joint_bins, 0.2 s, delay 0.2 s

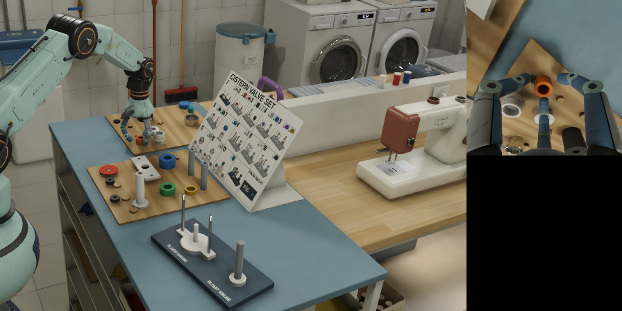R joints -37 49 72 -4 54 -64, 487 373 31, 0 0 -100, -22 98 0, 49, tips 0 -33 146, 28 16 147, -28 16 146. Torso joints 300. Base. Camera -13 -1249 902, 41 77 -48, 90 -44 6

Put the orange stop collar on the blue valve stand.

128 128 128 128 128 128 86 128 130 128 126 127 128 129 128 128 128 128 128 128
